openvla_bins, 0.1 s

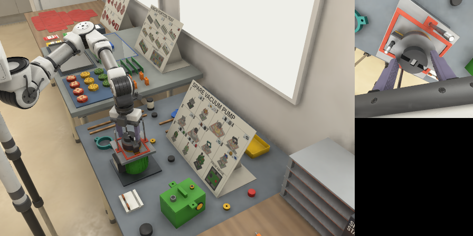R -188 68 1214, 3 80 60, 96 15 -25, 61. Base. Camera 953, -3 -80 -60

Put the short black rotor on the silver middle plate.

128 128 128 128 128 128 139 128 128 128
